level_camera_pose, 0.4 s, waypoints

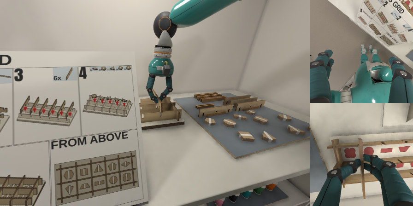R 14 164 394, -7 100 -2, -98 -7 -20, 0, tips 0 -8 145, 12 9 146, -12 9 146. L -273 -190 -41, 0 100 0, 70 0 72, 126, tips 0 75 145, 12 -74 147, -12 -74 147. Base. Head -46 25. Camera 264, 0 42 91, 100 0 0
R504541349493600498402493480000t500500500i500500500m500500500 L432452240500600500570500572126t500500500i500500500m500500500 B500500500 E500500

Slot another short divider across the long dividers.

R504542349488599498403488481000t500522488i500481491m500483492 B501500500
